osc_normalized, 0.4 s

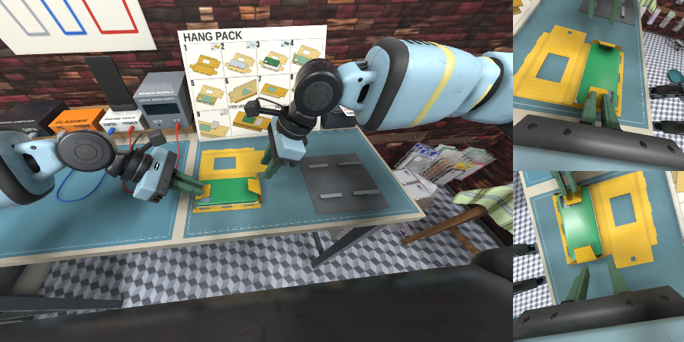R 471 -62 64, 1 34 -94, 100 -2 0, 34. L 448 113 31, -1 -71 -71, -100 2 0, 10. Base. Head -6 52. Camera 205 -8 394, 61 -6 -79, -11 -99 0

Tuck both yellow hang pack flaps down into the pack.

[0.278, -0.007, -0.056, -0.307, 0.014, 0.002, -0.74, 0.000, 0.000, 0.000, 0.000, 0.000, 0.000, 0.82, 0.000, 0.000, 0.000, 0.000, 0.000]
